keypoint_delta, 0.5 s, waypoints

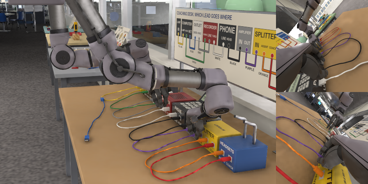R 201 449 1113, 7 96 28, -39 -23 89, 6, tips 17 39 123, 22 60 125, 5 59 125, -12 42 56, -28 40 51. L 87 397 1308, 26 96 -13, -39 22 90, 29, tips 15 -25 125, 22 -69 125, 5 -69 125, -11 -40 66, -27 -38 60. Base. Camera 1291, 0 26 97, 100 0 0

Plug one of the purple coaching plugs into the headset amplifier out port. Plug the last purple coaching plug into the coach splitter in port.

R510500500502499505506501495t502527486i499482493m500485492r500500500l500499501 L503499500498502505501500496t500500500i500500500m500500500r500500500l500500499 B500500500
